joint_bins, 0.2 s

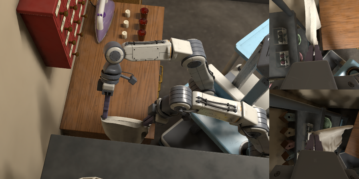R joints 31 13 70 38 81 13, 746 -289 401, 51 40 -76, -52 -56 -65, 2. L joints -45 22 49 -1 87 -1, 645 -170 401, 28 -24 -93, -71 -71 -3, 3. Torso joints 729. Camera 926 70 1440, -29 -32 -90, -78 63 2

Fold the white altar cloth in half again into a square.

127 129 136 130 122 125 0 129 127 138 126 122 128 11 128
